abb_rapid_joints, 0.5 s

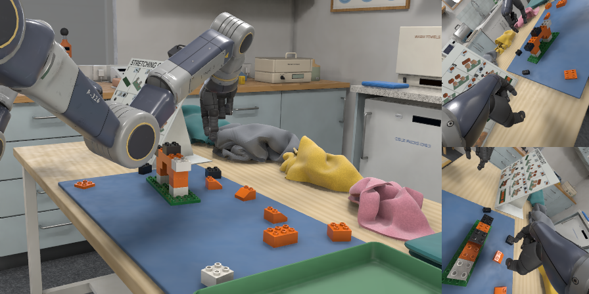R joints -28 60 10 58 19 -93 -46, 567 101 135, 0 0 -100, 31 95 0, 26, tips 15 18 124, 15 75 125, 6 43 74, -10 40 66, -21 40 60. L joints 70 34 -24 107 57 -115 -42, 378 391 122, 0 -1 -100, -86 51 -1, 25, tips 15 -19 124, 15 -75 125, 6 -44 74, -10 -40 66, -21 -39 59. Torso joints 533. Base. Camera 44 -829 338, 50 84 -22, 86 -51 2
T_ROB_R: MoveAbsJ [-28.0,60.2,10.0,58.2,19.2,-93.3,-45.6], vmax, fine, tool0;
T_ROB_R: g_MoveTo 25.6;
T_ROB_R: Set_thumb [14.7,18.4,124.0];
T_ROB_R: Set_index [15.2,74.9,125.5];
T_ROB_R: Set_middle [6.0,43.2,73.7];
T_ROB_R: Set_ring [-9.9,40.3,66.0];
T_ROB_R: Set_little [-21.5,39.5,59.8];
T_ROB_L: MoveAbsJ [70.0,34.5,-23.9,107.2,57.2,-114.5,-42.4], vmax, fine, tool0;
T_ROB_L: g_MoveTo 25.4;
T_ROB_L: Set_thumb [15.0,-18.8,124.4];
T_ROB_L: Set_index [15.4,-74.7,125.0];
T_ROB_L: Set_middle [6.0,-43.6,74.0];
T_ROB_L: Set_ring [-10.0,-40.5,66.0];
T_ROB_L: Set_little [-21.4,-39.0,59.2];
Set_torso [533.1];
Set_base [0.0,0.0,0.0];

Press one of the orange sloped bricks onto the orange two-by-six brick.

T_ROB_R: MoveAbsJ [-27.1,54.9,10.1,53.1,21.0,-85.2,-51.9], vmax, fine, tool0;
T_ROB_R: g_MoveTo 25.2;
T_ROB_R: Set_thumb [14.8,18.2,124.0];
T_ROB_R: Set_index [15.2,74.7,125.5];
T_ROB_R: Set_middle [6.0,43.2,73.8];
T_ROB_R: Set_ring [-9.9,40.3,65.5];
T_ROB_R: Set_little [-21.2,39.5,59.0];
T_ROB_L: g_MoveTo 25.3;
T_ROB_L: Set_thumb [15.6,-18.7,124.4];
T_ROB_L: Set_index [15.3,-74.6,125.0];
T_ROB_L: Set_middle [5.8,-43.8,73.8];
T_ROB_L: Set_ring [-10.0,-40.3,65.7];
T_ROB_L: Set_little [-21.2,-39.1,59.3];
Set_base [0.1,0.0,0.0];
